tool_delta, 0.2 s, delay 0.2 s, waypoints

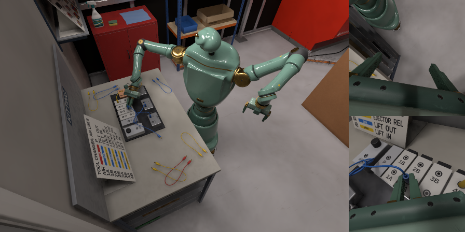R -341 1094 908, -28 62 -73, -93 0 36, 12. L 476 902 681, 5 99 13, 86 3 -51, 110. Base. Camera 2020, 0 80 60, 100 0 0

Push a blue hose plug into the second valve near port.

R498501503500500500488 L500500500499500500500 B500500500
